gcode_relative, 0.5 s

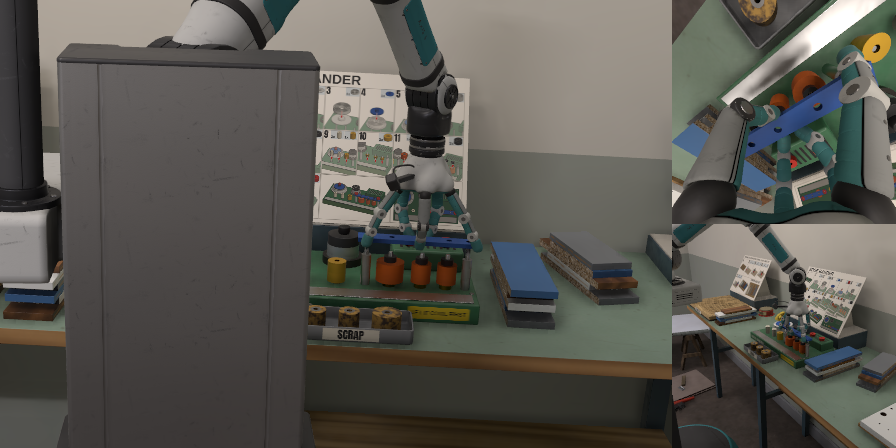R 471 -381 88, -1 1 -100, 99 -13 -1, 27, tips 0 -21 146, 90 -29 145, 13 17 146, -13 17 146, -96 -31 142. Base. Camera -1178 -19 646, 94 -12 -31, -11 -99 5

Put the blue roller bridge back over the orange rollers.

G91 G1 X0.0 Y0.2 Z-24.9 A-0.3 B0.4 C0.0 S11.9
